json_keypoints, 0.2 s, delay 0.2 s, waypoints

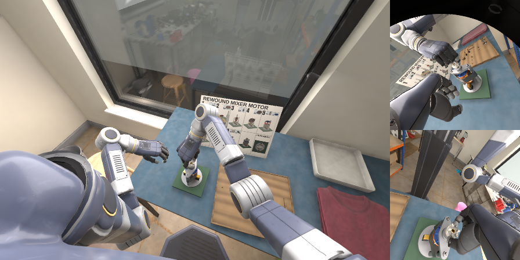R 378 146 175, 0 -1 -100, -94 35 0, 15, tips 15 26 124, 16 66 125, 6 45 62, -10 42 56, -22 42 51. L 350 286 154, 10 -18 -98, -46 87 -21, 19, tips 15 -30 125, 21 -64 125, 4 -65 126, -12 -65 122, -28 -67 109. Base. Camera 105 28 765, 60 22 -77, 34 -94 0
{"right": {"points": [378.0, 147.1, 295.2, 394.0, 140.3, 175.1, 361.1, 152.5, 175.2], "thumb": [15.2, 25.5, 123.7], "index": [15.7, 66.5, 124.9], "middle": [6.2, 44.8, 62.3], "ring": [-10.4, 42.3, 56.0], "little": [-22.1, 42.4, 50.9]}, "left": {"points": [337.6, 308.0, 271.4, 340.7, 303.4, 150.0, 358.7, 269.3, 158.1], "thumb": [15.0, -29.9, 124.6], "index": [21.0, -64.0, 125.3], "middle": [4.1, -64.5, 125.5], "ring": [-12.4, -65.2, 121.7], "little": [-27.6, -67.4, 109.5]}, "base": [0.0, 0.0, 0.000]}

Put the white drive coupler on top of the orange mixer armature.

{"right": {"points": [378.2, 146.5, 291.6, 386.9, 142.4, 171.6, 367.9, 149.4, 171.7], "thumb": [16.3, 38.0, 120.7], "index": [17.7, 53.4, 120.9], "middle": [6.2, 44.0, 62.8], "ring": [-10.7, 42.5, 55.8], "little": [-21.7, 42.4, 50.7]}, "left": {"points": [337.4, 306.8, 271.7, 340.4, 302.6, 150.3, 358.8, 268.8, 158.2], "thumb": [15.1, -29.5, 124.7], "index": [21.0, -64.1, 125.3], "middle": [4.1, -64.4, 126.1], "ring": [-12.5, -66.1, 121.7], "little": [-27.5, -67.3, 109.4]}, "base": [0.3, 0.2, 0.000]}
